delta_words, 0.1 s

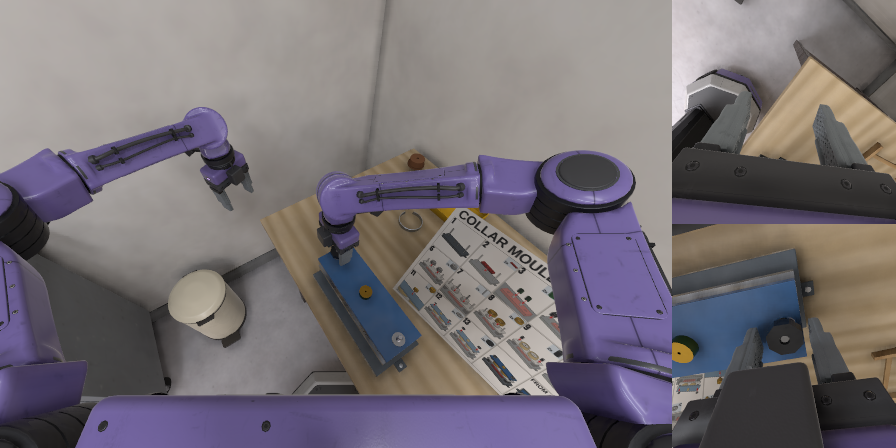R 5 571 320, 0 100 0, -52 0 86, 50. L -264 531 464, 0 100 0, 55 0 83, 66. Base. Head 0 55. Camera 1513, 0 82 57, 100 0 0

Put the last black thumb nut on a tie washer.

R up 15 tipaway 0 L right 0 B500500500
